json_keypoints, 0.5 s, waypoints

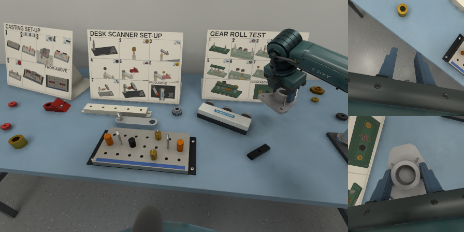R 547 -445 143, 14 -48 -86, -96 -27 0, 50. L 377 420 233, 49 10 -87, 20 -98 1, 32. Base. Camera 112 -11 482, 73 -9 -67, -12 -99 0
{"right": {"points": [530.0, -387.5, 247.1, 580.0, -435.9, 143.3, 513.1, -455.0, 143.3]}, "left": {"points": [318.2, 408.2, 337.1, 382.1, 394.3, 233.2, 371.3, 445.6, 232.9]}, "base": [0.0, 0.0, 0.000]}

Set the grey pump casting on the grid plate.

{"right": {"points": [488.3, -293.4, 264.6, 553.4, -307.8, 160.5, 516.2, -354.4, 160.7]}, "left": {"points": [317.8, 408.3, 337.3, 381.8, 394.3, 233.4, 371.0, 445.7, 233.1]}, "base": [-0.1, 0.0, 0.000]}
